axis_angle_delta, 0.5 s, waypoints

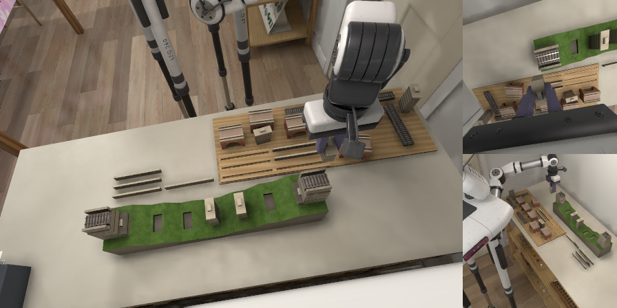R 786 -49 213, 1 0 -100, -41 -91 0, 21. Base. Camera 932 -302 670, -46 16 -87, 52 85 -12

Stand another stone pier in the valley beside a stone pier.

position: -0.6 -11.0 -2.1; rotation: -0.72 -0.22 0.66 0.8; gripper: 1.7
base: 0.0 0.0 0.0
